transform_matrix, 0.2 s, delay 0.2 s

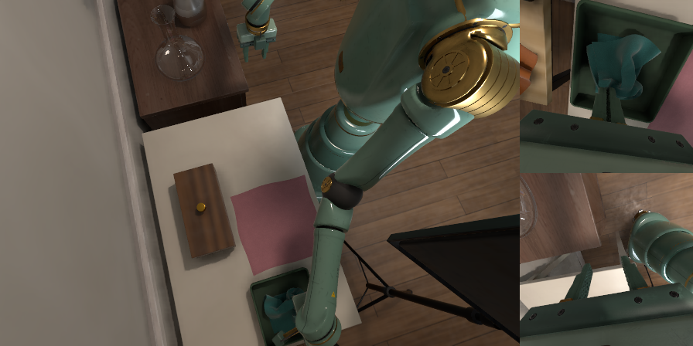R 388 -113 960, 6 2 -100, -95 -32 -6, 50. L 226 669 890, 2 10 -100, 31 -95 -9, 3. Base. Camera 351 517 1738, 1 -28 -96, -100 -4 0
right matrix: 0.317 -0.947 0.058 0.388 -0.949 -0.316 0.019 -0.113 0.001 -0.061 -0.998 0.960; gripper: 0.050
left matrix: 0.951 0.309 0.015 0.226 0.306 -0.947 0.097 0.669 0.044 -0.088 -0.995 0.890; gripper: 0.003
base: 0.000 0.000 0.000

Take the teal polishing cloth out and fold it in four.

right matrix: 0.317 -0.947 0.058 0.388 -0.949 -0.316 0.019 -0.113 0.000 -0.061 -0.998 0.960
left matrix: 0.950 0.310 0.028 0.236 0.299 -0.934 0.195 0.645 0.087 -0.177 -0.980 0.931; gripper: 0.005
